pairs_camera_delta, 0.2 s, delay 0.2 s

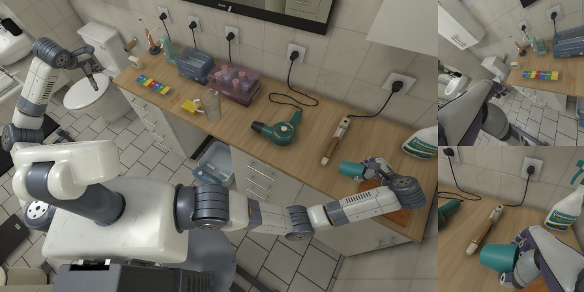R 528 93 839, -25 25 94, 60 -72 35, 37, tips 15 10 124, 15 82 125, 6 44 64, -10 41 58, -22 41 52. L -499 -277 909, 13 51 85, 21 82 -53, 96, tips 15 12 123, 21 -106 124, 4 -106 125, -13 -107 122, -28 -104 102. Base. Camera 1756, -13 -51 -85

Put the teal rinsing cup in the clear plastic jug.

R: position x=-6 y=-7 z=-2 rotation rx=-10.6 ry=+12.6 rz=-5.0 grip=-15 thumb thumb_x=+1 thumb_y=+16 thumb_z=-2 index index_x=+1 index_y=-15 index_z=-2 middle middle_x=+0 middle_y=+1 middle_z=-1 ring ring_x=-1 ring_y=+1 ring_z=-1 little little_x=+0 little_y=+1 little_z=-1 | L: position x=+0 y=+0 z=+0 | base forward=+0 left=+0 turn_left=+0.0
